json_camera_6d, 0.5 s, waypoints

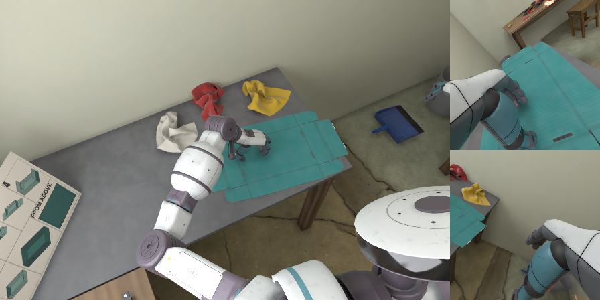R 702 -118 1183, 4 52 85, -29 -81 50, 119, tips 21 -13 152, 30 130 154, 6 130 155. L 109 18 1424, 4 51 86, -93 33 -16, 62, tips 22 -17 153, 30 -99 154, 6 -100 154. Base. Camera 2007, -4 -52 -85
{"right": {"position": [0.702, -0.118, 1.183], "rotation": [-0.956, 0.266, -0.121, -0.290, -0.813, 0.505], "gripper": 0.119, "thumb": [0.021, -0.013, 0.152], "index": [0.030, 0.130, 0.154], "middle": [0.006, 0.130, 0.155]}, "left": {"position": [0.109, 0.018, 1.424], "rotation": [0.366, 0.790, -0.491, -0.930, 0.332, -0.160], "gripper": 0.062, "thumb": [0.022, -0.017, 0.153], "index": [0.030, -0.099, 0.154], "middle": [0.006, -0.100, 0.154]}, "base": [0.000, 0.000, 0.000]}

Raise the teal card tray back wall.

{"right": {"position": [0.702, -0.118, 1.183], "rotation": [-0.956, 0.266, -0.121, -0.290, -0.813, 0.504], "gripper": 0.119, "thumb": [0.021, -0.013, 0.152], "index": [0.030, 0.130, 0.154], "middle": [0.006, 0.130, 0.155]}, "left": {"position": [0.118, 0.018, 1.432], "rotation": [0.366, 0.791, -0.490, -0.930, 0.332, -0.159], "gripper": 0.062, "thumb": [0.021, -0.017, 0.153], "index": [0.030, -0.099, 0.155], "middle": [0.006, -0.100, 0.154]}, "base": [0.000, 0.000, 0.000]}
